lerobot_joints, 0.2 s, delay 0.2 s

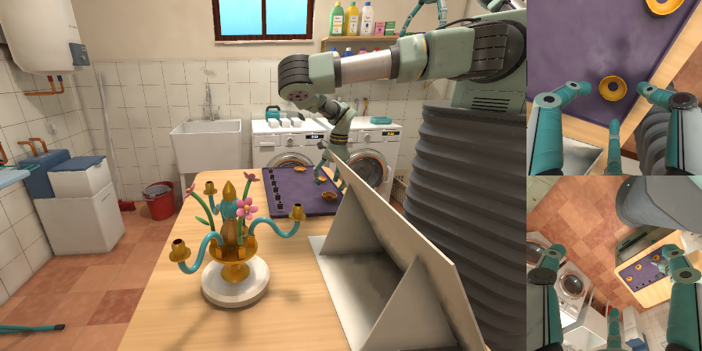R joints 130 30 -81 100 -104 141 115, 362 -126 570, 0 0 -100, 0 100 0, 142, tips 0 -82 147, 71 41 147, -71 41 147. L joints 82 53 -118 125 -141 81 -5, 368 265 71, 4 5 -100, 48 -88 -3, 73, tips 0 45 147, 39 -22 146, -39 -22 147. Torso joints 505. Base. Camera -266 885 452, 82 -44 -38, -48 -88 -2
{"right_j1.pos": 130.1, "right_j2.pos": 30.1, "right_j3.pos": -81.1, "right_j4.pos": 99.7, "right_j5.pos": -103.6, "right_j6.pos": 141.4, "right_j7.pos": 115.1, "right_grip.pos": 100, "right_thumb_x.pos": 0.0, "right_thumb_y.pos": -81.8, "right_thumb_z.pos": 146.7, "right_index_x.pos": 70.7, "right_index_y.pos": 40.7, "right_index_z.pos": 146.7, "right_middle_x.pos": -70.7, "right_middle_y.pos": 40.7, "right_middle_z.pos": 146.7, "left_j1.pos": 82.3, "left_j2.pos": 52.7, "left_j3.pos": -117.6, "left_j4.pos": 124.9, "left_j5.pos": -141.1, "left_j6.pos": 80.9, "left_j7.pos": -4.7, "left_grip.pos": 52, "left_thumb_x.pos": 0.0, "left_thumb_y.pos": 44.6, "left_thumb_z.pos": 146.7, "left_index_x.pos": 38.8, "left_index_y.pos": -22.3, "left_index_z.pos": 146.3, "left_middle_x.pos": -38.9, "left_middle_y.pos": -22.4, "left_middle_z.pos": 146.7, "t1.pos": 504.6, "forward.pos": 0.0, "left.pos": 0.0, "turn_left.pos": 0.0}

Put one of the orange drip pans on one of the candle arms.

{"right_j1.pos": 130.1, "right_j2.pos": 30.1, "right_j3.pos": -81.1, "right_j4.pos": 99.7, "right_j5.pos": -103.6, "right_j6.pos": 141.4, "right_j7.pos": 115.1, "right_grip.pos": 100, "right_thumb_x.pos": 0.0, "right_thumb_y.pos": -81.8, "right_thumb_z.pos": 146.7, "right_index_x.pos": 70.7, "right_index_y.pos": 40.7, "right_index_z.pos": 146.8, "right_middle_x.pos": -70.7, "right_middle_y.pos": 40.7, "right_middle_z.pos": 146.8, "left_j1.pos": 81.1, "left_j2.pos": 52.3, "left_j3.pos": -118.0, "left_j4.pos": 123.8, "left_j5.pos": -141.9, "left_j6.pos": 80.3, "left_j7.pos": -4.5, "left_grip.pos": 52, "left_thumb_x.pos": 0.0, "left_thumb_y.pos": 44.1, "left_thumb_z.pos": 146.8, "left_index_x.pos": 39.4, "left_index_y.pos": -22.1, "left_index_z.pos": 146.4, "left_middle_x.pos": -38.3, "left_middle_y.pos": -22.2, "left_middle_z.pos": 146.7, "t1.pos": 504.6, "forward.pos": 0.0, "left.pos": -0.1, "turn_left.pos": 0.0}
